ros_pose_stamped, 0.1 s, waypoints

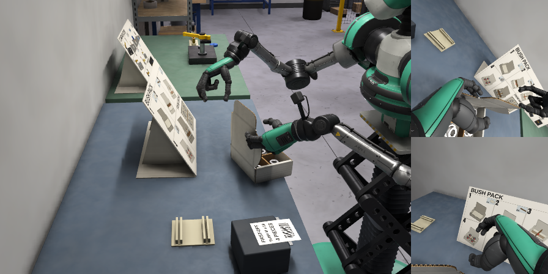R 589 -80 220, 4 50 -86, 100 -1 4, 51, tips 15 14 124, 24 80 126, 6 80 126, -10 40 66, -22 40 59. L 477 73 177, 28 -94 -21, -79 -35 51, 50, tips 15 -14 125, 24 -80 125, 7 -78 125, -10 -40 65, -21 -39 60. Base. Camera 712 1135 717, -6 -88 -47, -100 8 -1
right_pose: {position: {x: 0.5893, y: -0.0797, z: 0.2204}, orientation: {x: -0.683, y: -0.682, z: -0.197, w: 0.170}}
right_gripper: {position: 0.0505}
right_thumb: {thumb_x: 0.0151, thumb_y: 0.0142, thumb_z: 0.1243}
right_index: {index_x: 0.0240, index_y: 0.0796, index_z: 0.1256}
right_middle: {middle_x: 0.0065, middle_y: 0.0799, middle_z: 0.1256}
right_ring: {ring_x: -0.0100, ring_y: 0.0400, ring_z: 0.0657}
right_little: {little_x: -0.0218, little_y: 0.0396, little_z: 0.0593}
left_pose: {position: {x: 0.4773, y: 0.0735, z: 0.1769}, orientation: {x: 0.724, y: -0.279, z: 0.385, w: 0.499}}
left_gripper: {position: 0.0497}
left_thumb: {thumb_x: 0.0147, thumb_y: -0.0142, thumb_z: 0.1245}
left_index: {index_x: 0.0236, index_y: -0.0795, index_z: 0.1251}
left_middle: {middle_x: 0.0067, middle_y: -0.0782, middle_z: 0.1250}
left_ring: {ring_x: -0.0100, ring_y: -0.0400, ring_z: 0.0654}
left_little: {little_x: -0.0215, little_y: -0.0392, little_z: 0.0597}
base: {forward: 0.0000, left: 0.0000, turn_left: 0.000}

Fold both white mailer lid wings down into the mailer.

right_pose: {position: {x: 0.5778, y: -0.0799, z: 0.2370}, orientation: {x: -0.655, y: -0.710, z: -0.194, w: 0.174}}
right_gripper: {position: 0.0496}
right_thumb: {thumb_x: 0.0155, thumb_y: 0.0147, thumb_z: 0.1245}
right_index: {index_x: 0.0240, index_y: 0.0791, index_z: 0.1256}
right_middle: {middle_x: 0.0067, middle_y: 0.0794, middle_z: 0.1255}
right_ring: {ring_x: -0.0101, ring_y: 0.0394, ring_z: 0.0658}
right_little: {little_x: -0.0216, little_y: 0.0396, little_z: 0.0593}
left_pose: {position: {x: 0.4769, y: 0.0737, z: 0.1769}, orientation: {x: 0.724, y: -0.280, z: 0.385, w: 0.499}}
left_gripper: {position: 0.0487}
left_thumb: {thumb_x: 0.0148, thumb_y: -0.0151, thumb_z: 0.1243}
left_index: {index_x: 0.0235, index_y: -0.0789, index_z: 0.1251}
left_middle: {middle_x: 0.0066, middle_y: -0.0754, middle_z: 0.1243}
left_ring: {ring_x: -0.0100, ring_y: -0.0400, ring_z: 0.0664}
left_little: {little_x: -0.0213, little_y: -0.0390, little_z: 0.0581}
base: {forward: -0.0001, left: -0.0001, turn_left: 0.000}
